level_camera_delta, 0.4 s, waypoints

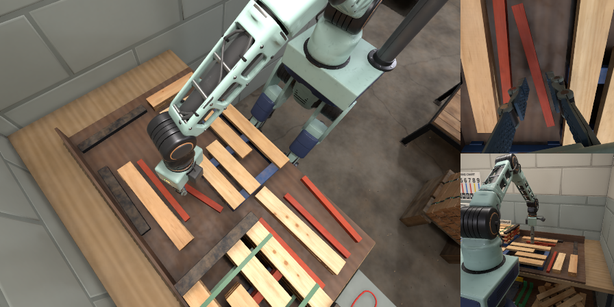R -69 644 198, 1 100 1, 52 -1 85, 32. Base. Camera 1535, 8 91 42, 100 -8 0

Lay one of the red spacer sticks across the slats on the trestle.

R498534501 B500500500
